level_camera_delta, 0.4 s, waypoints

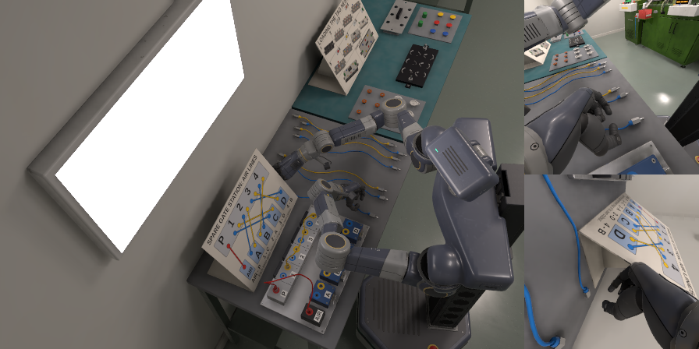R -115 1566 1048, -73 59 34, -44 -3 -90, 9, tips 15 30 124, 15 64 126, 6 44 74, -10 40 66, -21 39 60. L 203 1582 893, 40 89 -23, -52 1 -86, 8, tips 18 -30 106, 18 -64 108, 6 -43 74, -10 -40 66, -22 -39 60. Base. Camera 1633, -9 83 55, 99 11 0

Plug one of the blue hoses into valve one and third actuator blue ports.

R496514500501499502501t500500500i500499500m500500500r500500500l500500500 L500514501499499499501t500500500i500500500m500500500r500500499l500500500 B500500500
